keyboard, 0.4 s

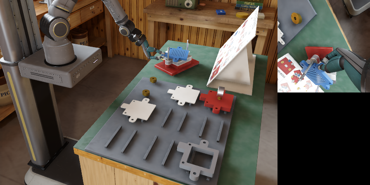R 115 585 1230, 97 6 -22, -6 100 1, 0, tips 13 36 105, 18 45 106, 4 46 107. Base. Camera 657, 0 55 84, 100 1 0

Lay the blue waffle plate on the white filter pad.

> a1 r2 w1 k1 l2 thumb 0 1 -1
